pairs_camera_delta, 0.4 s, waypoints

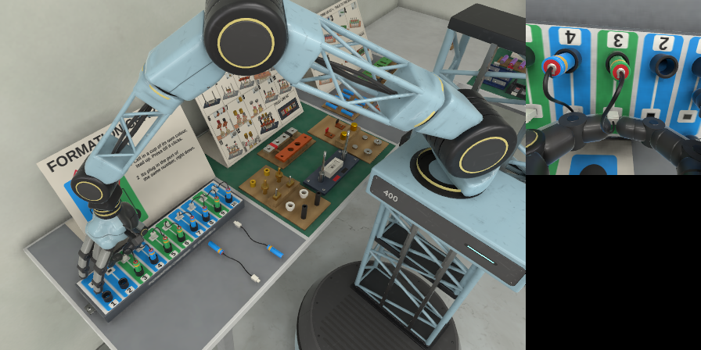R -357 206 1017, -5 72 69, -64 51 -58, 5, tips 0 -15 158, 30 95 176, 0 13 160, -30 95 176. Base. Camera 915, 1 -71 -70

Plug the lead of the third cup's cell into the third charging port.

position x=+0 y=+0 z=-2 rotation rx=-0.4 ry=-0.2 rz=+0.0 grip=-4 thumb thumb_x=+0 thumb_y=+8 thumb_z=-4 index index_x=+0 index_y=+1 index_z=+0 middle middle_x=+0 middle_y=-13 middle_z=-7 ring ring_x=+0 ring_y=+0 ring_z=+0 | base forward=+0 left=+0 turn_left=+0.0
